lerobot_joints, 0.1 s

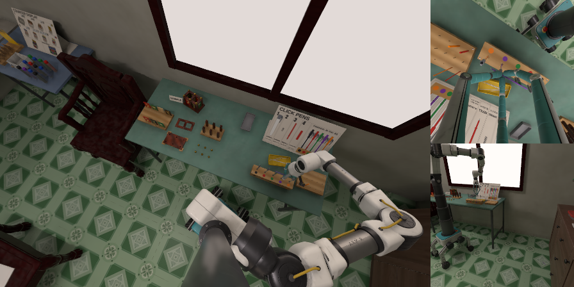R joints 89 39 -124 95 -95 56 131, 465 -158 911, 0 0 -100, -29 96 0, 5, tips 0 -7 198, 8 5 200, -8 5 200. Torso joints 539. Base. Head 39 69. Camera 18 27 2038, 28 23 -93, 63 -78 0
{"j1.pos": 89.2, "j2.pos": 38.7, "j3.pos": -123.9, "j4.pos": 95.3, "j5.pos": -94.6, "j6.pos": 55.6, "j7.pos": 131.2, "grip.pos": 3, "thumb_x.pos": 0.0, "thumb_y.pos": -7.2, "thumb_z.pos": 197.8, "index_x.pos": 8.1, "index_y.pos": 4.7, "index_z.pos": 200.0, "middle_x.pos": -8.3, "middle_y.pos": 4.7, "middle_z.pos": 199.6, "t1.pos": 538.7, "forward.pos": 0.0, "left.pos": 0.0, "turn_left.pos": 0.0, "pan.pos": 39.1, "tilt.pos": 68.8}

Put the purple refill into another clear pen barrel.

{"j1.pos": 89.0, "j2.pos": 38.8, "j3.pos": -124.0, "j4.pos": 95.2, "j5.pos": -94.6, "j6.pos": 55.5, "j7.pos": 131.1, "grip.pos": 9, "thumb_x.pos": 0.0, "thumb_y.pos": -16.6, "thumb_z.pos": 199.7, "index_x.pos": 12.2, "index_y.pos": 7.2, "index_z.pos": 199.5, "middle_x.pos": -11.5, "middle_y.pos": 6.7, "middle_z.pos": 199.2, "t1.pos": 538.6, "forward.pos": 0.0, "left.pos": 0.1, "turn_left.pos": 0.0, "pan.pos": 39.1, "tilt.pos": 68.8}
